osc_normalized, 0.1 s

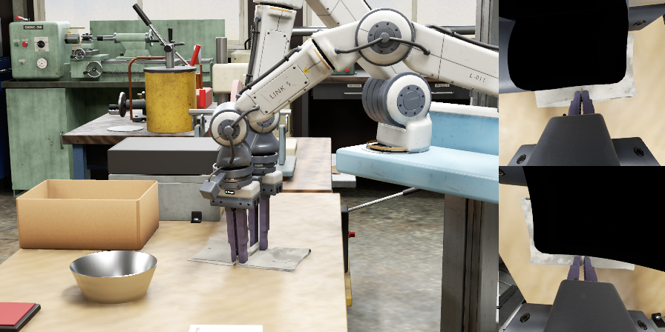R 555 -277 14, 1 0 -100, 45 -90 0, 7. L 635 -237 15, -12 -6 -99, -45 89 0, 3. Camera 1524 875 451, -62 -76 -19, -77 64 -1

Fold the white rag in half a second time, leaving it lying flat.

[0.064, -0.035, 0.087, -0.009, 0.000, 0.001, 0.81, 0.067, -0.035, 0.087, -0.011, -0.001, 0.000, 0.98]
